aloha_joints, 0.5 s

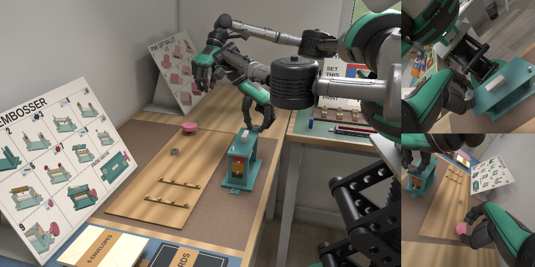R joints 69 67 -44 86 103 -78 -47, 552 -340 913, 0 1 -100, 50 87 1, 28, tips 15 25 124, 23 69 126, 6 68 126, -10 40 66, -21 39 60. L joints 98 -16 -91 53 117 -111 -125, 393 -133 865, -1 0 -100, 95 -32 -1, 19, tips 14 -28 125, 24 -62 125, 7 -63 125, -10 -43 56, -22 -42 51. Torso joints 180. Base. Camera 459 859 1295, 9 -90 -42, -99 -10 1
[1.713, -0.271, -1.586, 0.924, 2.045, -1.938, -2.179, 0.20, 0.014, -0.028, 0.125, 0.024, -0.062, 0.125, 0.007, -0.063, 0.125, -0.010, -0.043, 0.056, -0.022, -0.042, 0.051, 1.206, 1.161, -0.771, 1.497, 1.806, -1.366, -0.822, 0.30, 0.015, 0.025, 0.124, 0.023, 0.069, 0.126, 0.006, 0.068, 0.126, -0.010, 0.040, 0.066, -0.021, 0.039, 0.060, 0.180, 0.000, 0.000, 0.000]

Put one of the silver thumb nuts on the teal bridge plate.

[1.661, 0.040, -1.523, 1.288, 2.091, -1.487, -1.445, 0.29, 0.014, -0.024, 0.124, 0.024, -0.067, 0.125, 0.007, -0.067, 0.125, -0.010, -0.043, 0.056, -0.021, -0.041, 0.051, 1.204, 1.161, -0.771, 1.497, 1.806, -1.365, -0.822, 0.29, 0.014, 0.024, 0.124, 0.023, 0.069, 0.126, 0.006, 0.068, 0.126, -0.010, 0.040, 0.066, -0.021, 0.039, 0.060, 0.180, 0.000, 0.000, 0.000]
